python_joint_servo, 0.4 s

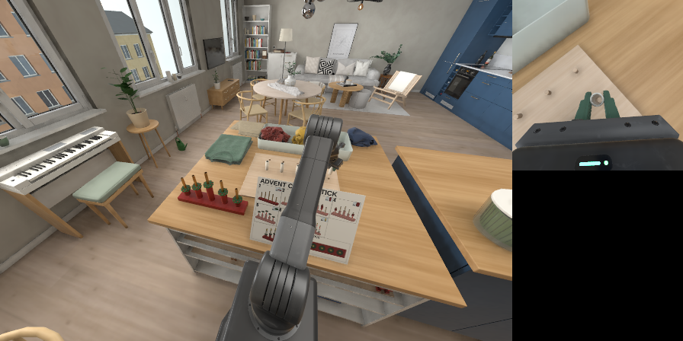R joints 8 66 57 -27 30 -133, 808 -222 97, 44 -30 -85, -57 -82 0, 21. Torso joints 544. Base. Head 15 40. Camera -85 21 755, 74 19 -65, 25 -97 0
arm.servo_j([0.147, 1.157, 0.994, -0.477, 0.526, -2.328])
arm.gripper.move(0.021)
torso.move(0.544)
base.move(0.000, 0.000, 0.000)
head.move(0.256, 0.700)

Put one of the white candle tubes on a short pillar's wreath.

arm.servo_j([0.110, 1.077, 1.138, -0.541, 0.477, -2.246])
arm.gripper.move(0.013)
head.move(0.253, 0.700)
